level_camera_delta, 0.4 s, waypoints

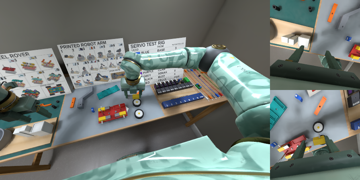R -9 414 287, 1 100 0, 100 -1 5, 63. L -430 389 152, 0 100 0, 97 0 26, 73. Base. Camera 535, 0 78 62, 100 0 0

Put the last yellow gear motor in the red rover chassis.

R417510480500475501491 L501500500501500501500 B500500500
